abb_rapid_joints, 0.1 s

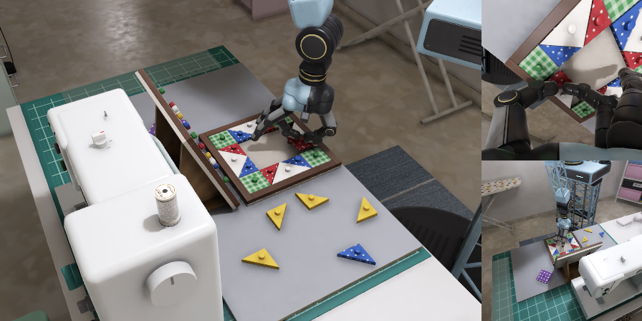R joints -22 61 7 136 17 -22 -10, 397 183 64, 7 2 -100, 94 32 8, 5, tips 0 -17 158, 30 107 169, 0 11 160, -30 107 170. Torso joints 671. Camera 7 1019 863, 41 -60 -69, -84 -55 -2
MoveAbsJ [-21.7,60.9,6.7,136.4,16.9,-22.3,-9.8], vmax, fine, tool0;
g_MoveTo 5.4;
Set_thumb [0.0,-17.5,158.3];
Set_index [30.3,107.1,169.2];
Set_middle [0.0,11.2,160.4];
Set_ring [-30.3,107.5,169.8];
Set_torso [670.7];

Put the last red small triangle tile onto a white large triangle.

MoveAbsJ [-21.7,61.2,6.8,136.2,17.1,-22.5,-9.6], vmax, fine, tool0;
g_MoveTo 0.0;
Set_thumb [0.0,-15.0,157.2];
Set_middle [0.0,7.1,158.2];
Set_ring [-30.3,107.4,169.9];
